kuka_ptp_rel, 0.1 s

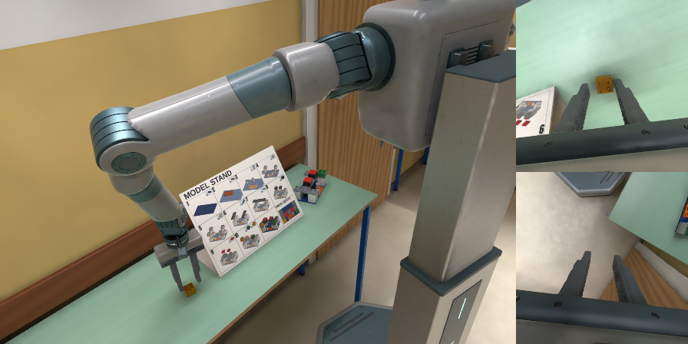R joints 46 64 -79 135 56 -83 128, 366 -302 206, 0 0 -100, 83 56 0, 39. L joints 62 79 -125 98 -114 30 -143, 305 590 48, 0 0 -100, -4 100 0, 45. Torso joints 915. Base. Camera -449 701 853, 76 -39 -52, -49 -87 -8

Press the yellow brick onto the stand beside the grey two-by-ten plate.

R: GRIP(38.9)
